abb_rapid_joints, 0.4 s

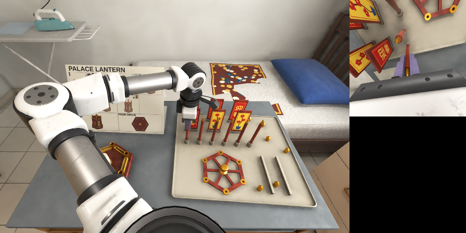R joints -50 101 94 115 82 81 32, 687 -51 130, 1 0 -100, -100 8 -1, 11. Torso joints 634. Base. Head 0 47. Camera 250 0 645, 68 0 -73, 0 -100 0
MoveAbsJ [-50.5,101.3,94.5,114.5,82.1,81.3,31.7], vmax, fine, tool0;
g_MoveTo 10.9;
Set_torso [634.4];
Set_base [0.0,0.0,0.0];
Set_head [0.1,47.1];

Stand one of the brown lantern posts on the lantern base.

MoveAbsJ [-55.3,105.1,87.8,114.7,75.9,85.6,35.7], vmax, fine, tool0;
g_MoveTo 0.0;
Set_base [-0.1,0.0,0.0];
